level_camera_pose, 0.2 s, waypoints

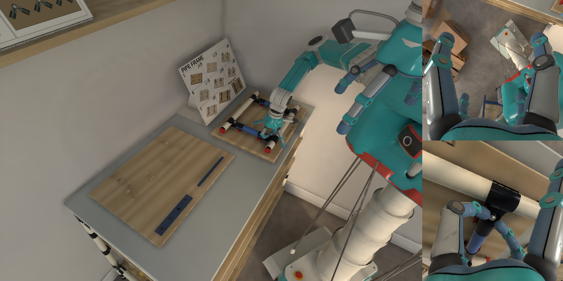R 259 767 816, -6 100 4, -81 -2 -58, 15, tips 0 -14 111, 95 0 110, 0 14 111, -93 0 112. L 248 225 291, 0 100 0, -45 0 89, 126, tips 0 73 123, 73 0 123, 0 -73 123, -73 0 123. Base. Camera 1616, 0 70 72, 100 0 0
R565692454494600504419498442015t500500500i500500500m500500500r500500500 L562556323500600500455500589126t500500500i500500500m500500500r500500500 B500500500

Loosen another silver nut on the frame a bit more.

R565692454494600504419498442003t500507500i501500498m500494500r498500498
